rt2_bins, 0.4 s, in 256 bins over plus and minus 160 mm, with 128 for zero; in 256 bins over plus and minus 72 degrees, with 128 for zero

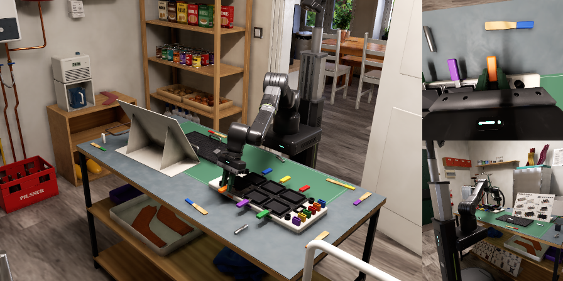R 814 249 70, 25 -1 -97, -2 -100 0, 19. Base. Camera 1830 1174 875, -65 -65 -40, -71 71 1

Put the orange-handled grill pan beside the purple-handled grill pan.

0 129 130 125 128 128 130 254 128 128 128
